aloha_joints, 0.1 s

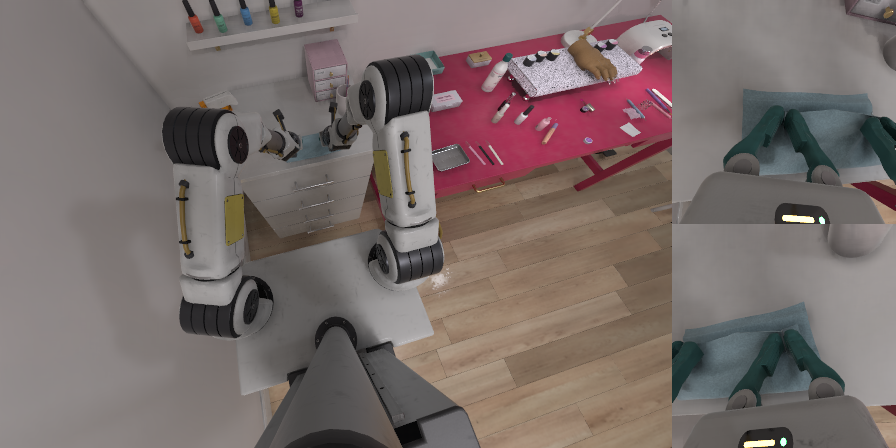R joints 1 40 6 113 10 -19 -12, 572 -138 37, 71 4 -70, 6 -100 0, 2. L joints -20 45 4 102 42 -16 -34, 579 -18 40, 70 -14 -70, -19 -98 1, 2. Torso joints 559. Camera -3 -15 675, 35 -10 -93, -26 -96 0
[-0.357, 0.783, 0.072, 1.773, 0.736, -0.280, -0.597, 0.02, 0.010, 0.694, 0.107, 1.973, 0.174, -0.327, -0.206, 0.02, 0.559]

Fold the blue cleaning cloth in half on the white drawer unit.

[-0.457, 0.808, -0.057, 1.714, 0.876, -0.183, -0.665, 0.00, -0.016, 0.713, 0.073, 1.918, 0.203, -0.255, -0.219, 0.00, 0.559]
